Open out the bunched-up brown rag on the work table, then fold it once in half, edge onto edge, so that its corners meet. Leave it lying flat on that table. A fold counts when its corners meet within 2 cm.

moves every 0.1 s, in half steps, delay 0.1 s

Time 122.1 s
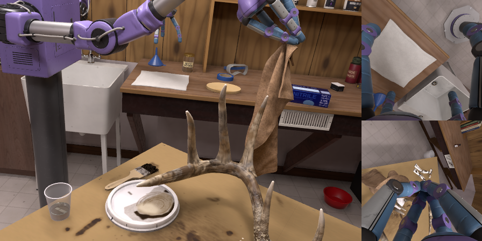C524 R574527450571567476498469405001t500487679i508495681m517508682r503508677 L479571678500600500491500400195t500610679i610500679m500390679r390500679

hold
hold
hold
hold
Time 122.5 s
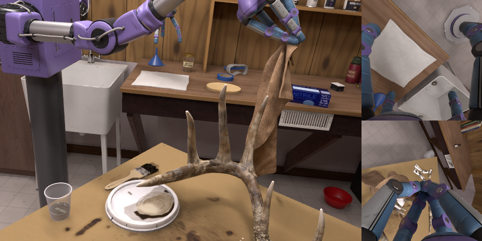C524 R574527450571567476498469405001t500487679i508495681m517508682r503508677 L479571678500600500491500400195t500610679i610500679m500390679r390500679

hold
hold
hold
hold
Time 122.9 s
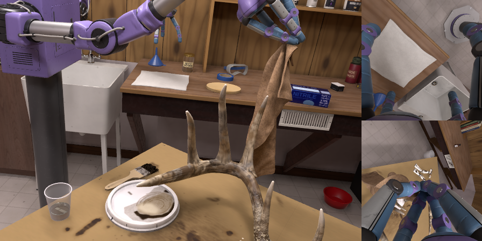C524 R574527450571567476498469405001t500487679i508495681m517508682r503508677 L479571678500600500491500400195t500610679i610500679m500390679r390500679

hold
hold
hold
hold
